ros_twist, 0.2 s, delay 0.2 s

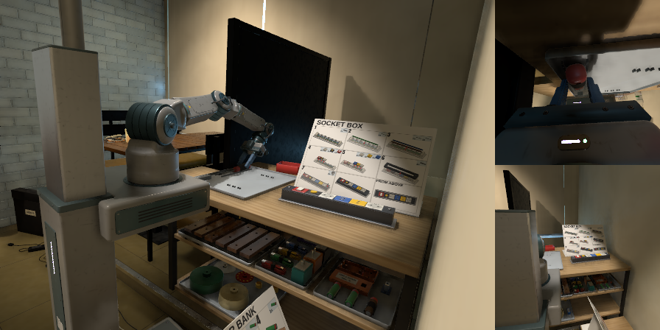R 593 125 31, -71 -3 -70, 5 -100 0, 37. Base. Camera -367 -729 323, 74 64 -22, 66 -75 5

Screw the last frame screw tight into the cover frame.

twist: {linear: {x: 0.000, y: 0.000, z: 0.001}, angular: {x: 0.00, y: 0.00, z: 0.00}}
gripper: {position: 0.037}
cmd_vel: {linear: {x: 0.000, y: 0.000}, angular: {z: 0.00}}
